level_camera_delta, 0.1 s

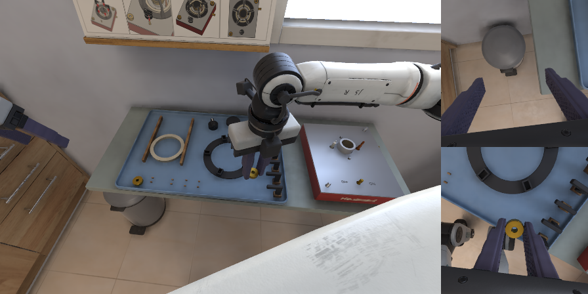R 82 424 254, 0 100 0, 96 0 29, 27. L -447 376 316, 3 95 31, 99 0 -10, 93. Base. Head -20 52. Camera 520, 0 79 62, 100 0 0

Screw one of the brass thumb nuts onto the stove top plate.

R548497497500489500495 L500500500500500500500 B500500500 E500500
